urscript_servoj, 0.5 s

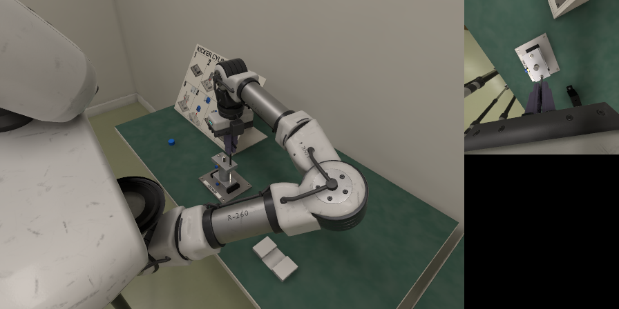R joints 41 111 -69 123 -61 94 4, 558 166 172, 0 0 -100, 99 -12 0, 4. Torso joints 578. Base. Camera 231 -327 669, 42 62 -66, 83 -55 1
servoj([0.7116, 1.9398, -1.2083, 2.1507, -1.0637, 1.6451, 0.0730])
rq_move(245)
set_torso([0.578])
set_base([0.000, 0.000, 0.0000])

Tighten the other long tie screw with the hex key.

servoj([0.7141, 1.9423, -1.2104, 2.1563, -1.0701, 1.6394, 0.8821])
rq_move(254)
